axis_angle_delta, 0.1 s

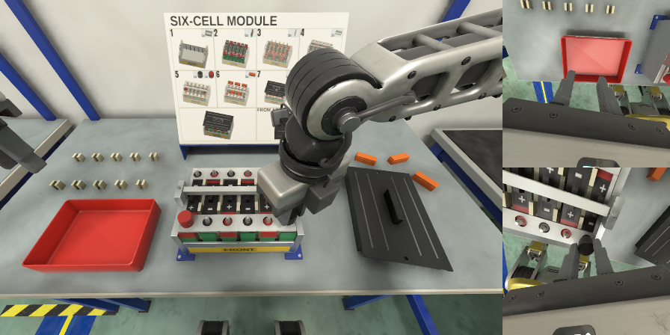R 280 -66 135, 0 0 -100, 51 -86 0, 23. L 319 342 217, 0 0 -100, -17 -99 0, 36. Base. Head 0 49. Camera 118 0 433, 66 0 -75, 0 -100 0

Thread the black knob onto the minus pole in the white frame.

right position: 0.0 0.0 -0.5; rotation: 0.07 0.53 -0.84 0.2; gripper: 0.0
left position: 0.0 0.0 0.0
